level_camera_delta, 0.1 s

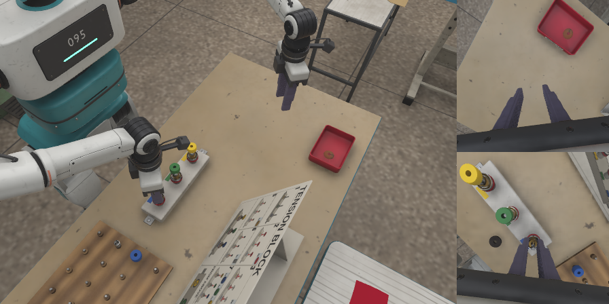R -158 856 443, 0 100 0, 23 0 -97, 18. L 187 786 725, 0 100 0, 21 0 -98, 44. Base. Camera 915, 3 83 56, 100 -3 0

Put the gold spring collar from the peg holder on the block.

R500501500500500500511 L500500500 B500500500
